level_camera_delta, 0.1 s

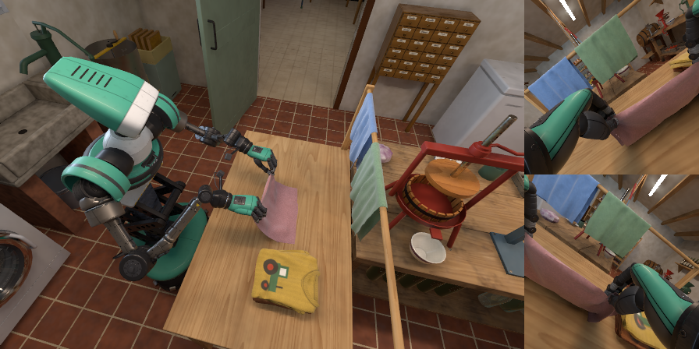R 26 797 482, 49 87 -1, 87 -49 -11, 0, tips 10 46 122, 22 50 125, 3 58 126, -11 46 120, -28 49 109. L 73 797 686, 44 87 -21, -83 49 29, 0, tips 18 -46 122, 18 -59 127, 4 -47 123, -12 -47 119, -28 -49 109. Base. Camera 1732, 4 76 64, 100 -5 0

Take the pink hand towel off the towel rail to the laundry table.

R475518505500500501500t508523489i498484493m502489495r500501500l500500500 L475519506500500501500t501477488i502523491m501504498r500500500l500500500 B500500500
